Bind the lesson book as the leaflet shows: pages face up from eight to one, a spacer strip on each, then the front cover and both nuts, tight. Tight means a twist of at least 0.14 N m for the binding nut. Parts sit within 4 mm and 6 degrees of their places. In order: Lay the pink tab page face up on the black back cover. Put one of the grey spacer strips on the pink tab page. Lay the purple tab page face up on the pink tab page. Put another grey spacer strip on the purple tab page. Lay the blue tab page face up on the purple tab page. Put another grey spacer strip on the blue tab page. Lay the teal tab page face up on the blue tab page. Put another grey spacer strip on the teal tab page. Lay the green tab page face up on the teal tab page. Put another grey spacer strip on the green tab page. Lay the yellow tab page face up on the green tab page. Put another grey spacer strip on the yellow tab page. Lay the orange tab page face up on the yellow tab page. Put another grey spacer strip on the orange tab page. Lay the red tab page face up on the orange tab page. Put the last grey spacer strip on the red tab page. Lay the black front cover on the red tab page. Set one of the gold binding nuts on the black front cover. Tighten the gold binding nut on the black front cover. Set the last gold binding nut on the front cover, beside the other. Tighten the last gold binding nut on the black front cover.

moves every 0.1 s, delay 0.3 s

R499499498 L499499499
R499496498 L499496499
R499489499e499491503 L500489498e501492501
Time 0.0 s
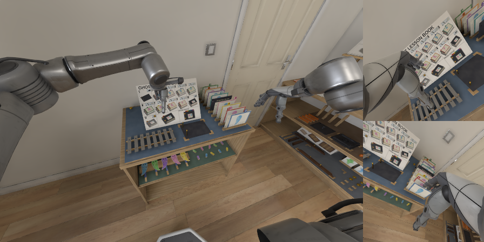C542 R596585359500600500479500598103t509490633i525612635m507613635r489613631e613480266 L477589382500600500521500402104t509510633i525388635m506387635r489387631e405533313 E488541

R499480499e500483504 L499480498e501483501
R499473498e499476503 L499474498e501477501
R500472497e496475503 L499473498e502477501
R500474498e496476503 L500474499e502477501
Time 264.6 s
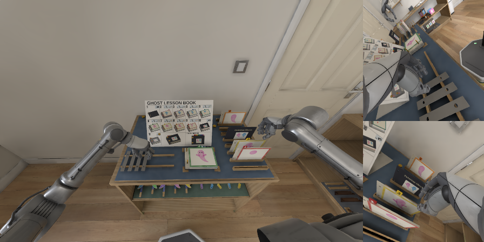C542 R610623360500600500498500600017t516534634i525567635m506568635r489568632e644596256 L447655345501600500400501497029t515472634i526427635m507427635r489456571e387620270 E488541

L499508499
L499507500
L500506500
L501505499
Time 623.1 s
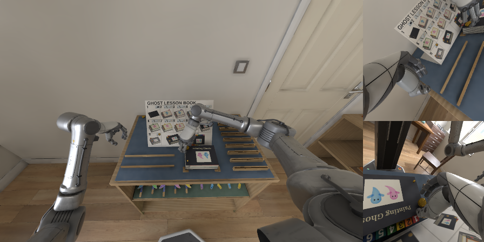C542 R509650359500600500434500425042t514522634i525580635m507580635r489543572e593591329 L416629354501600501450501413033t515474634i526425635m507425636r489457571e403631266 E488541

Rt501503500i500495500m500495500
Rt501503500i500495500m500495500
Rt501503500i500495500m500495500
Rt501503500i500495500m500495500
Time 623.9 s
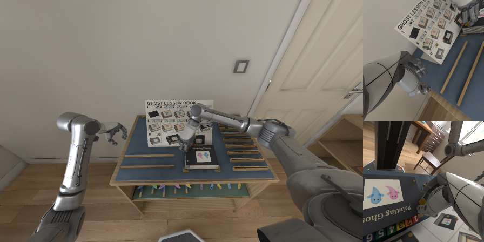C542 R509650359500600500434500425021t515530634i525567636m507568636r489543572e593591329 L416629354501600501450501413033t515474634i526425635m507425636r489457571e403631266 E488541

Rt501513497i499495497m500494498r500500497
Rt501513497r500500497
R500499499500501500500t501514497i498494498m500493498r500500497
R500499499500508500500t501514496r500500497
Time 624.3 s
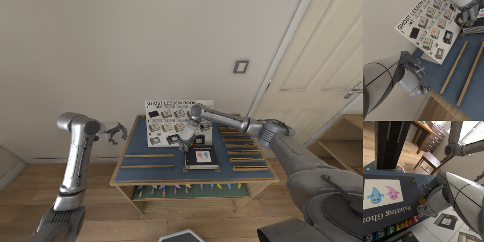C542 R509650359500600500434500425020t515529634i526563636m507569635r489543572e593591329 L416629354501600501450501413033t515474634i526425635m507425636r489457571e403631266 E488541

R500499499500515500500t501514496m499493497r500500497e511500495
R500499499501519500500t501514496i499493498r500500497
R499499499501520500500t501514496m499492497r500501497
R499499499500520500500t501515496i499492497r500501497
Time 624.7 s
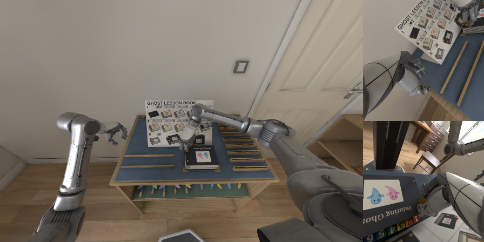C542 R509650359500600500431500427017t516532634i525563635m507568635r489543567e594591329 L416629354501600501450501413033t515474634i526425635m507425636r489457571e403631266 E488541

R499499499500520501500t501516495r500501497
R499499499500519501500t501516495m500491496
R499499500500519500500t501517495r500501498
R499499500500520500500t500517495
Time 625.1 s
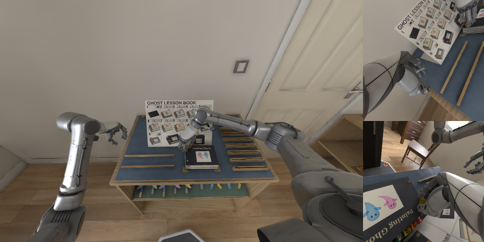C542 R509650359501600501416501446016t516532634i526562635m506568635r489544564e600592326 L416629354501600501450501413033t515474634i526425635m507425636r489457571e403631266 E488541

R500499500501520500500t500517494r500502499
R500499500501519500500t501519494i498492497m500490496
R500499500501519500500t500518494
R499499500501520501500t500518495
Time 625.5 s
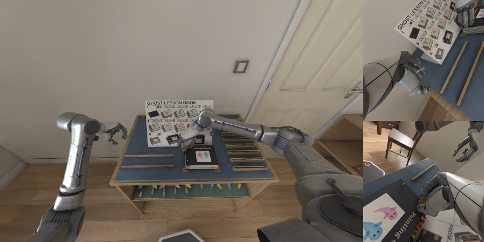C542 R509650359501600500403500475016t516532634i526562635m507568635r489545561e605594321 L416629354501600501450501413033t515474634i526425635m507425636r489457571e403631266 E488541

R499499500501520501500t500518495
R499499500500519500500t500518494
R500499500500518500500t500518494
R500499500501511500500t500518494
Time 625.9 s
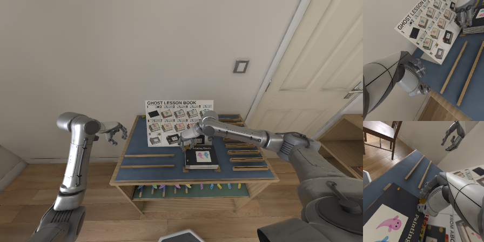C542 R509650359500600500400500502016t516533634i526562635m507568635r489547560e609597317 L416629354501600501450501413033t515474634i526425635m507425636r489457571e403631266 E488541

R500499500501504500500t500518494
Rt500518494
Rt500518494
R500499500500501500500t500518494i498493497
